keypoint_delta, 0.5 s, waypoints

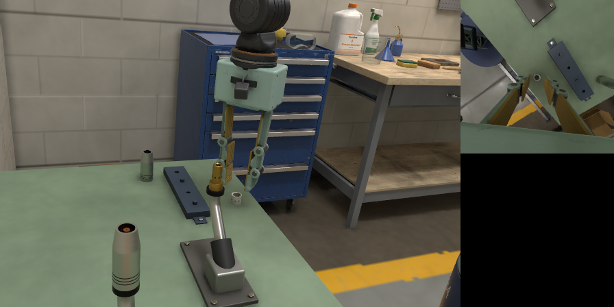R 60 394 812, 0 100 0, -92 0 40, 42. Camera 461, 4 39 92, 99 -11 0

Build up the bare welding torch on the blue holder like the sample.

R501538500500501499500501500
